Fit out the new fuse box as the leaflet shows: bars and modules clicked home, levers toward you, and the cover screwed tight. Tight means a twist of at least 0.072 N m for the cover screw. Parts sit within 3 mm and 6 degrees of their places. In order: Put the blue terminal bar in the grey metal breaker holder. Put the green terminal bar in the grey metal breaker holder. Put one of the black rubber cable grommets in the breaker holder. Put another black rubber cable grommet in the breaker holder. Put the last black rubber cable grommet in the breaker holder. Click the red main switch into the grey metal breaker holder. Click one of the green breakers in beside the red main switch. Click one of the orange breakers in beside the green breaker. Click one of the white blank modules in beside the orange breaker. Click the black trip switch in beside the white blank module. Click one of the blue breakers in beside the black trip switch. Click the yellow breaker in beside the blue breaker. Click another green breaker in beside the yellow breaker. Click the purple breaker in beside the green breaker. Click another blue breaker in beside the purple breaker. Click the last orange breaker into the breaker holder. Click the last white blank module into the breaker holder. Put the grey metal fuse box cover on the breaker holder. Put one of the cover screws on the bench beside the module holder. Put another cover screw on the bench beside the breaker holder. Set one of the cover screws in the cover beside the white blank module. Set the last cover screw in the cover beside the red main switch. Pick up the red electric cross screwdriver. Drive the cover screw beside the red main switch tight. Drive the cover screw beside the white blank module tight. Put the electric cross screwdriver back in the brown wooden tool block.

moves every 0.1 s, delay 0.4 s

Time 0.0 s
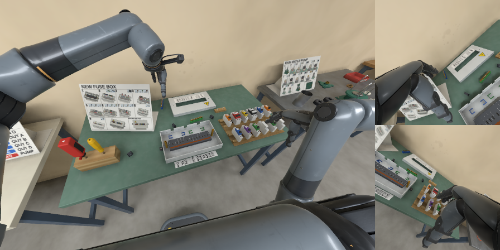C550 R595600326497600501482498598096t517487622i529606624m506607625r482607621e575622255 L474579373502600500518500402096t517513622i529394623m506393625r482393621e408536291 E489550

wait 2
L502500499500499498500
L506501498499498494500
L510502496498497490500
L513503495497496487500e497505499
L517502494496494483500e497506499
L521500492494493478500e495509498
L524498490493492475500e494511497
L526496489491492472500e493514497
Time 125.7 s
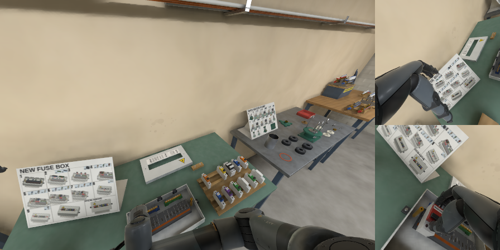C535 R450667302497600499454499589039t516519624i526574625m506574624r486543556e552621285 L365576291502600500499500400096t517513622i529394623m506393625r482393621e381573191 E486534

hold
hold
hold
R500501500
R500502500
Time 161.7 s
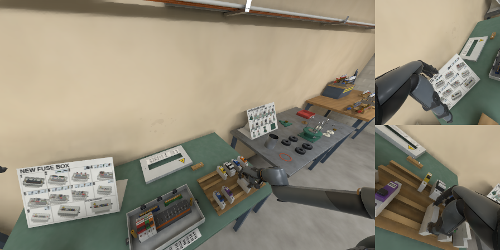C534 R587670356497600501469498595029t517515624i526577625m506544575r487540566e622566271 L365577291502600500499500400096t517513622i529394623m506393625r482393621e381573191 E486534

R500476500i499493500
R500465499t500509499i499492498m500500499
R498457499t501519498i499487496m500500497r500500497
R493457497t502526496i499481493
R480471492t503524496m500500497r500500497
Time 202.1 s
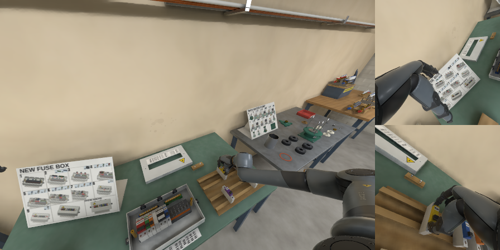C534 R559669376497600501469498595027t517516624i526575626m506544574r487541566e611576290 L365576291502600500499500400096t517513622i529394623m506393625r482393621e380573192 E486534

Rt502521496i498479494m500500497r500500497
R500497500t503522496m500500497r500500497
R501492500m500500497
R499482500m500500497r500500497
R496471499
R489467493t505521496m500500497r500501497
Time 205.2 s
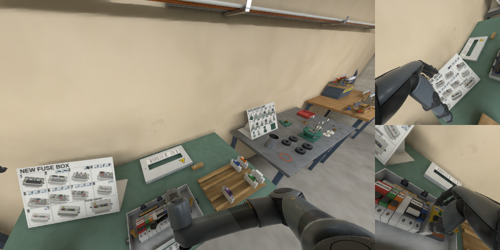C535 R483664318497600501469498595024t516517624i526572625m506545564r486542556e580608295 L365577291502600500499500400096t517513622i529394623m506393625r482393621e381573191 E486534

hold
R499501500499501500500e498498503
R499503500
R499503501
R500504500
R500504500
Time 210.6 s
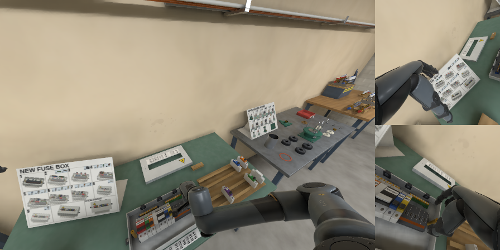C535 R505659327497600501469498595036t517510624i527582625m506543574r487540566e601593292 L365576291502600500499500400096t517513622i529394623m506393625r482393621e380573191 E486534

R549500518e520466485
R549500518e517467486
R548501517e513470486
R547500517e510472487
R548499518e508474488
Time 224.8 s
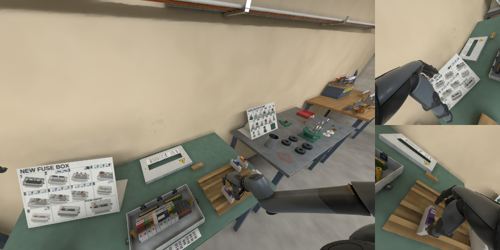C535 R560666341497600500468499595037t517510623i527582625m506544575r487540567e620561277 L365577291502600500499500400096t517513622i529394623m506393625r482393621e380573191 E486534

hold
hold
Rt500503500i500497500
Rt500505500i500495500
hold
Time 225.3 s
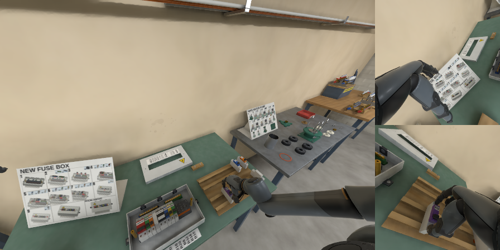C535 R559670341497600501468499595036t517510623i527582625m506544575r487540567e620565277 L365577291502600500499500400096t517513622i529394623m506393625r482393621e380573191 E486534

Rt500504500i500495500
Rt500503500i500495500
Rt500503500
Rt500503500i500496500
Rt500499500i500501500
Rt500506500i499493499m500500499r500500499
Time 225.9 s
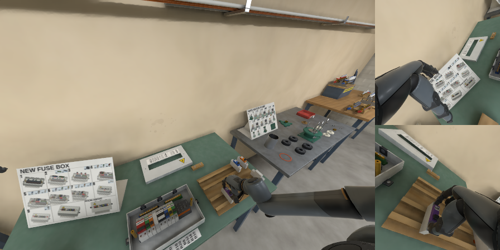C535 R559670341497600501469499595029t517515623i526577625m506544575r487540567e620565277 L365577291502600500499500400096t517513622i529394623m506393625r482393621e381573191 E486534

Rt501515498i499485497m500500497r500500497
Rt501521496i498480495
Rm500500497r500500497
Rt503521496i499479495m500500497r500500497
Rm500500497
Rm500500497r500500497
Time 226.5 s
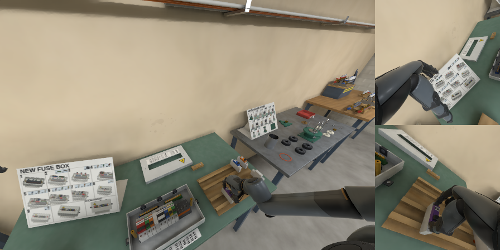C534 R559670341497600501469499595024t516518623i526573625m506544572r487540564e620565277 L365577291502600500499500400096t517513622i529394623m506393625r482393621e381573191 E486534

Rm500500497r500500497
hold
Rt505521496m500500497r500501497
hold
R500500500
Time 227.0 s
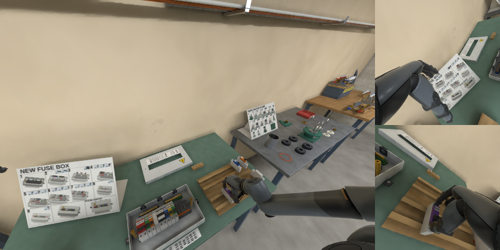C534 R559670341497600501469498595024t515518623i526573625m506544568r487541560e620565277 L365577291502600500499500400096t517513622i529394623m506393625r482393621e381573191 E486534

R500495500m500501498r500501499
R500488500
R498476500
R495467499
R485467497
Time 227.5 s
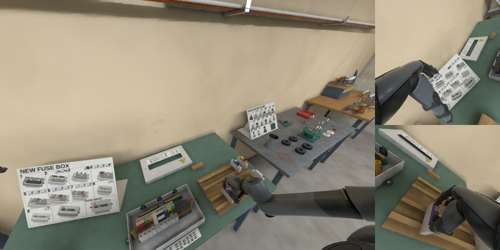C535 R559669341497600501469499595024t516518623i526573625m506544564r487542557e620564277 L365577291502600500499500400096t517513622i529394623m506393625r482393621e380573191 E486534

R473475493
R462486491
R456494490
R453497489e490526519
R452496488e487528521
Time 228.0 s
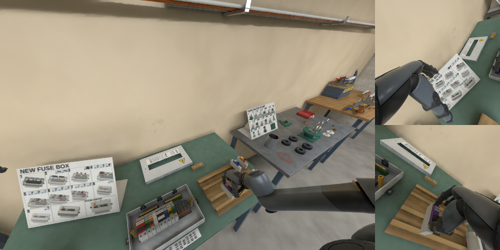C534 R553655339497600501469499595024t516518623i526573625m506545563r486542556e621556277 L365577291502600500499500400096t517513622i529394623m506393625r482393621e380573191 E486534

R451496487e484532521
R452498487e480535521
R452500488e476536522
R453504488e471537521
R454509489e467537519
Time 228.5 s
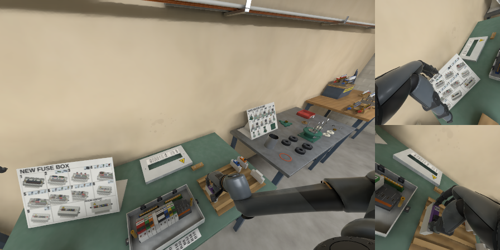C535 R528653333497600500469499595024t516518623i526573625m506545563r486542556e615570286 L365577291502600500499500400096t517513622i529394623m506393625r482393621e380573191 E486534

R455512490e465535516
R460515489e466532512
R466517488e469527507
R475516490e476521503
R483513492t505521495r500501500e483515501
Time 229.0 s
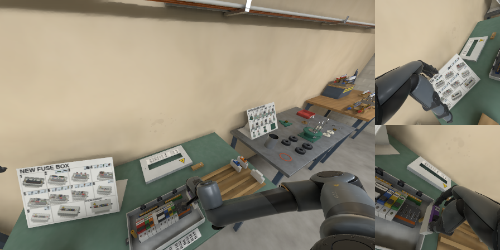C535 R503656327498600500469499595024t516518623i526573625m506545563r486542556e599589296 L365576291502600500499500400096t517513622i529394623m506393625r482393621e380573191 E486534

R491509495e490509500
R495505497e494505499
R498503499e497502499
Re499501500
hold
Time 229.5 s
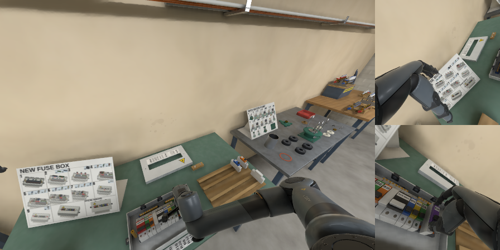C535 R491664322498600501469499595024t517518623i526573625m506545563r486543556e587599299 L365576291502600500499500400096t517513622i529394623m506393625r482393621e381573191 E486534

R500499500500501500500
hold
hold
R500501499501500500500
R499502499
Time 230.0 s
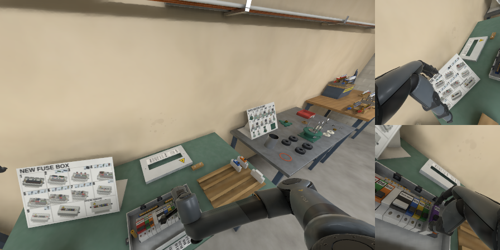C535 R490664322498600501469499595024t517518623i526573625m506545563r486543556e587600298 L365576291502600500499500400096t517513622i529394623m506393625r482393621e380573191 E486534

R498503499501500501500
R498503500
R499503500
R500503500
R500503500
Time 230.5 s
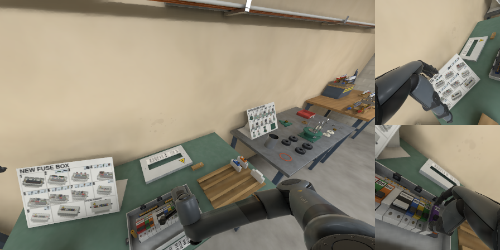C535 R490665322497600502469497595024t517518623i526573625m506545563r486543556e586601298 L365576291502600500499500400096t517513622i529394623m506393625r482393621e380573191 E486534

R500504500
R500504500
R501503500
hold
hold
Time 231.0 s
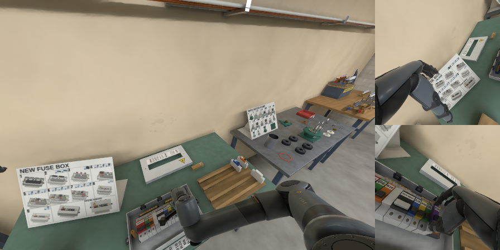C535 R490667322497600502469497595024t517518623i526573625m506545563r486543556e586601298 L365576291502600500499500400096t517513622i529394623m506393625r482393621e380573191 E486534

hold
R500501500
R500503500
R500504500
R500504500
R501504500
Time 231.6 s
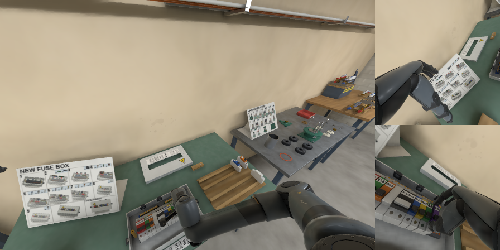C535 R490668322497600502469497595024t517518623i526573625m506545563r486543556e586602297 L365576291502600500499500400096t517513622i529394623m506393625r482393621e380573191 E486534

R501505501
R501506501
R502507501
R502509500
R502510501501500499500
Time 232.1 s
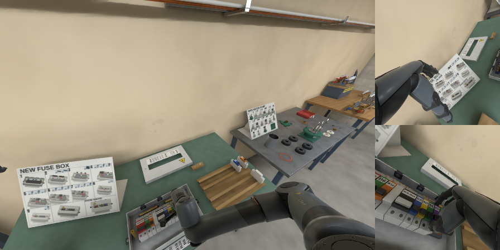C534 R489669322496600502469497595024t517518623i526573625m506545563r486543556e585602297 L365576291502600500499500400096t517513622i529394623m506393625r482393621e380573192 E486534

Rt501521496
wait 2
R502508501t501517498i499484496
R502506500t501514498i499487497
R502505500t501511499i499489498
R502503500t501509499i499491498e500497502
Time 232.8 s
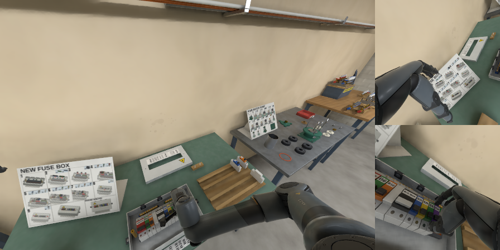C534 R489670323496600502469497595024t517518623i526573625m506545563r486543556e585603298 L365576291502600500499500400096t517513622i529394623m506393625r482393621e380573192 E486534

R502501500t501508499i500492498e500497502
R501500500t500507500i499492499
R501498500i500493499
R500497500t501507500m500500501r500499501
R500496500i500494499
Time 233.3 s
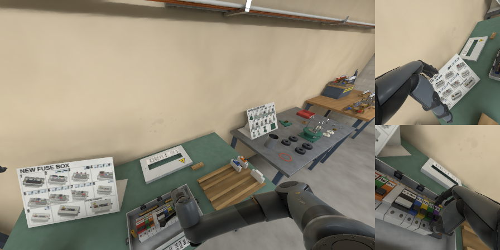C534 R490670322497600502469497595025t517518623i526573625m506545563r486543556e585602298 L365576291502600500499500400096t517513622i529394623m506393625r482393621e381573191 E486534

R500496500t502506499m500499502
R500498500r500500501
hold
Rt501506499m500500501r500500501
hold
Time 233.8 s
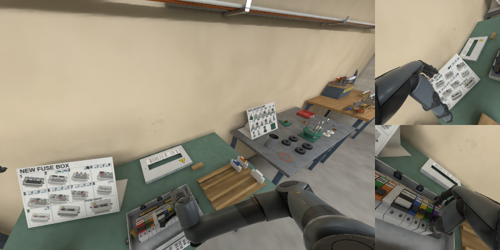C535 R490668322497600503469497595025t516517624i526573625m506545564r487542557e585602298 L365576291502600500499500400096t517513622i529394623m506393625r482393621e380573191 E486534

Rt501508499i500493499m500500501r500499501
Rt501515498i499486497
Rt502522495i498479494
Rm500500498r500501499
Rt503522495i498478494r500501498
Rm500501498
hold
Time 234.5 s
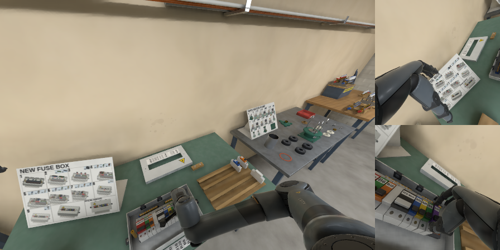C535 R490668322497600503469496595024t516518623i526573625m506544566r487542559e585602298 L365576291502600500499500400096t517513622i529394623m506393625r482393621e380573191 E486534

hold
R500498500
R500496500499499500500
R500495500
R500495500
R500496500
Rt505522496m500500499
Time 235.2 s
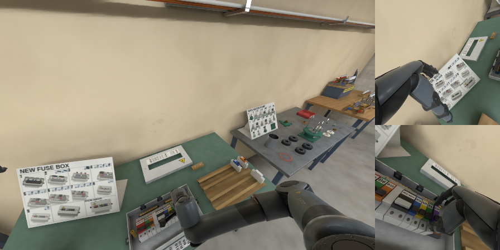C535 R490668322497600502469497595024t515519623i526573625m506545564r486542557e586601298 L365576291502600500499500400096t517513622i529394623m506393625r482393621e380573191 E486534

R500500500
R500502500
R500504500
R500504500
hold
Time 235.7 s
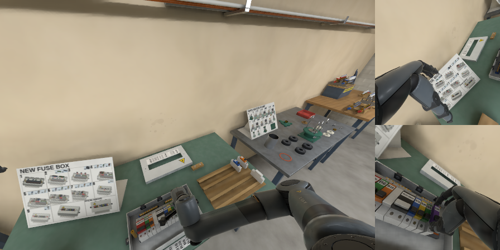C534 R490666322497600502468497595024t515518623i526573625m506545563r486542557e586601298 L365576291502600500499500400096t517513622i529394623m506393625r482393621e380573191 E486534

hold
hold
R501502500
R501503500
R501504500
R500504499
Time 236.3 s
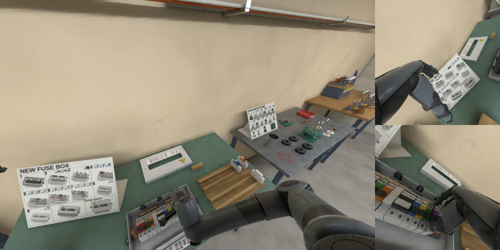C534 R489668322497600502468497595024t516518624i526573625m506545563r486542557e585601298 L365576291502600500499500400096t517513622i529394623m506393625r482393621e380573191 E486534

R500504500
R500504501
R501504501
R502505501500500500500t505522495
R502506501
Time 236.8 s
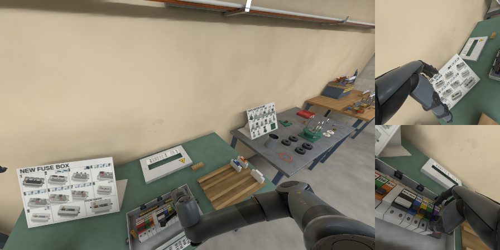C534 R489669322497600502468497595024t516518624i526573625m506545563r486542557e585602297 L365576291502600500499500400096t517513622i529394623m506393625r482393621e380573191 E486534

R502507501
R502508501
R503509501
hold
Rt502522495
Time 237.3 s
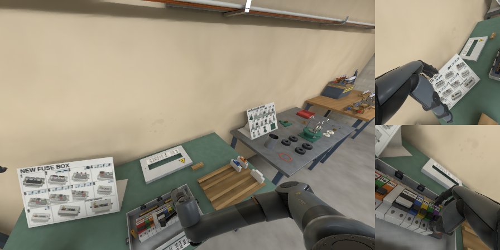C534 R489670322496600502468497595024t516518623i526573625m506545563r486542557e585602298 L365576291502600500499500400096t517513622i529394623m506393625r482393621e380573192 E486534

hold
hold
R503510501
hold
hold
R504511502
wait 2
R503509501t502518497i498483496r500501499
R503507501t502515498i499486497
R503505501t502512499i499488498
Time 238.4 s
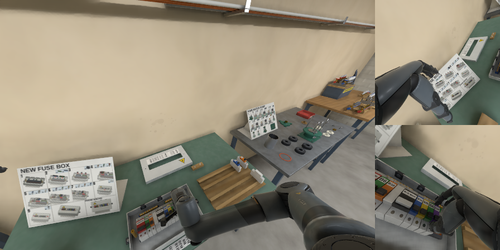C534 R489670323496600502468497595024t516518623i526572625m506545563r486542557e586602298 L365576291502600500499500400096t517513622i529394623m506393625r482393621e380573192 E486534

R502503501t502511499i499490498
R502501500t501510499i499491498
R502500500t501509499i499492498
Rt501508499m500500501r500499501e500497503
R501499501i499492499
Rt501507499
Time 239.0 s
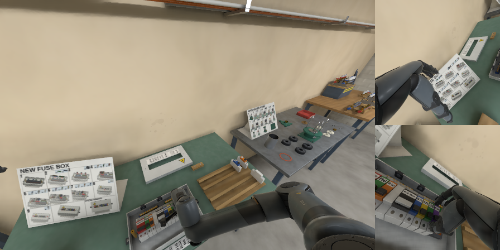C534 R489669322497600502468497595025t516518623i526574625m506545563r486543556e586602297 L365576291502600500499500400096t517513622i529394623m506393625r482393621e381573191 E486534

R501498500m500499501r500500501
R501497500m500499502
R501497500t501506500i500493499r500500501
R501496500r500499501
R501495500
Rt500506499m500500501
Rr500500501
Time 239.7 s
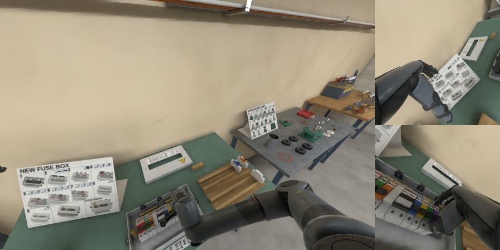C535 R490669322497600502468497595025t516518623i526574625m506544565r486543558e586601298 L365576291502600500499500400096t517513622i529394623m506393625r482393621e381573191 E486534

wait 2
R500498500t500503500i500496500
R500497500t501500500i500501500r500500499
R501491500t500499500
R503485501t500499500i500502500
R511482508t500496500i500504500m500500502r500499502
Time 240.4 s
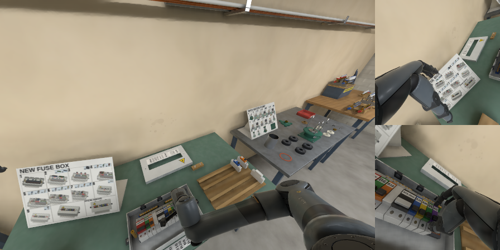C535 R490668322497600502468497595025t516517624i526574626m506544567r487542559e586601298 L365576291502600500499500400096t517513622i529394623m506393625r482393621e381573191 E486534

R522482516499500499500t500493500i501508500m500500505r500499505
R533488523i501506500m500500506r500499506e527473499
R540494527t500497500m500500505r500499505e530470495
R543498529m500500503r500500503e530471491
R543500529m500500502r500500502e526473490
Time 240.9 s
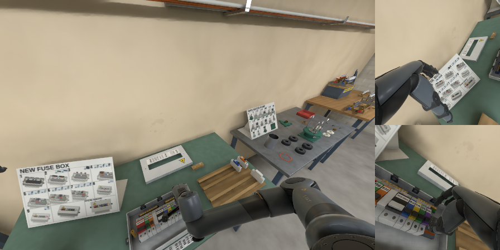C534 R495661325497600502468498595031t516514624i526579626m506544569r487541561e591596298 L365576291502600500499500400096t517513622i529394623m506393625r482393621e381573191 E486534

R543500529e523473490
R543500530r500500501e520474490
R543500530e517476490
R543500530e514478491
R543500530e511479492
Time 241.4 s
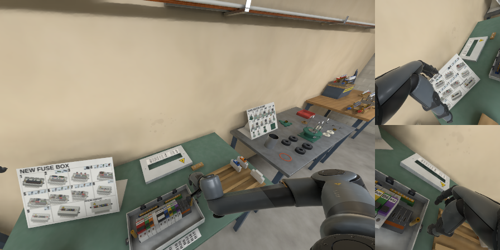C534 R516659341497600501468498595036t516510624i527582626m506544574r487540566e605581294 L365577291502600500499500400096t517513622i529394623m506393625r482393621e380573191 E486534

R544500529
R543500529
R542501528
R541499530
R542499530
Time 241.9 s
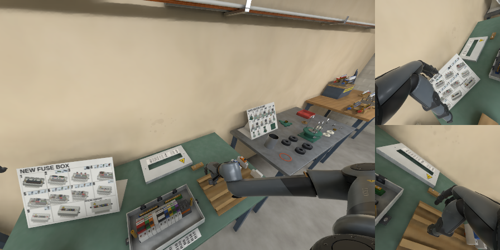C535 R540660357498600501468498595036t516510624i527582626m506544575r487540567e612570290 L365577291502600500499500400096t517513622i529394623m506393625r482393621e380573191 E486534

R543499530
R543500530
R543499531
R541501530
R538505526e488491518
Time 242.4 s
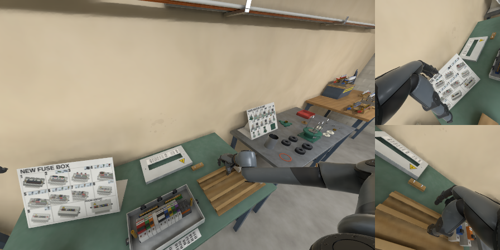C535 R562660373497600501468498595036t516510624i527582626m506544575r487540567e614564289 L365577291502600500499500400096t517513622i529394623m506393625r482393621e381573191 E486534

R532509522e484493522
R522511517e485499518
R513513510
R506516503
R502515501
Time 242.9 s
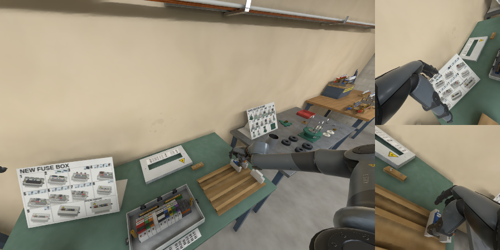C535 R583661387497600501468498595036t516510624i527582626m506544575r487540567e608559297 L365576291502600500499500400096t517513622i529394623m506393625r482393621e380573191 E486534

R500513499
R501509500
R500505500
hold
hold
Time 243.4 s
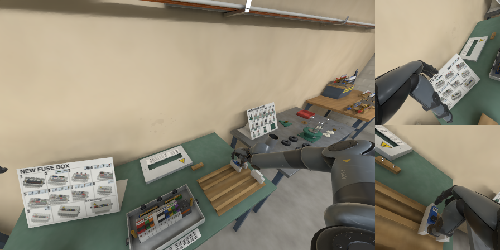C535 R586669390497600501468498595036t516511624i527582626m506544575r487540567e604564301 L365577291502600500499500400096t517513622i529394623m506393625r482393621e381573191 E486534

Rt501507500i500493499m500500499r500500499
Rt501515499i499485498m500500497r500500497
Rt501522497i498479496
Rt501521496i498481496m500500497r500500497
Rt502520495i498480495m500500497r500500497
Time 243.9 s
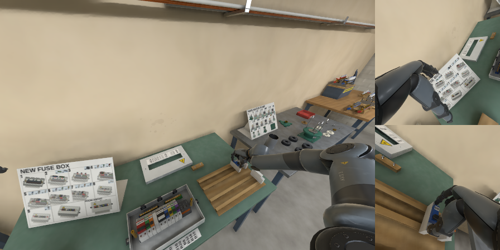C534 R586670390497600501468498595034t516512624i527581625m506544574r487540566e604565301 L365577291502600500499500400096t517513622i529394623m506393625r482393621e381573191 E486534

Rt503520496m500500497r500500497
Ri498480495m500500497r500500497
Rt504520496m500500497r500500497
Rm500500497
Rm500500497r500501498
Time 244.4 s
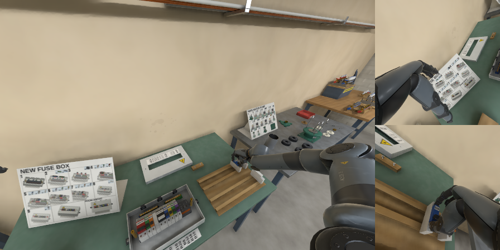C534 R586670390498600501468498595023t515519623i526574625m506544569r487540561e604565301 L365577291502600500499500400096t517513622i529394623m506393625r482393621e381573191 E486534

hold
Rm500501498r500501498
hold
R500497500
R500492500t505520496i498480495m500500499r500501499
R498482499
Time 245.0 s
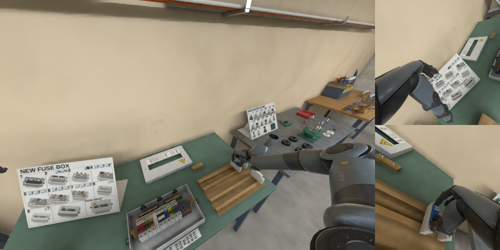C534 R586670390498600501468498595023t515519623i526574625m506545564r487542557e604565301 L365577291502600500499500400096t517513622i529394623m506393625r482393621e381573191 E486534

R494472496
R486471490
R474479481
R466488475
R462493473
R460496473
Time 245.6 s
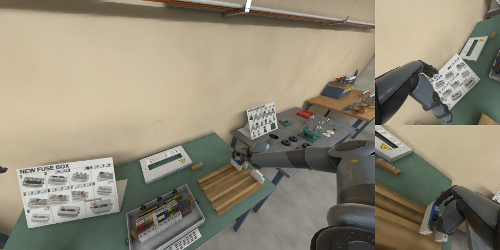C535 R585662389498600501468498595024t516519623i526574625m506545563r486543556e608559297 L365577291502600500499500400096t517513622i529394623m506393625r482393621e380573191 E486534

R459497473
R459496472e502502497
R459496471
R459496472
R459497472
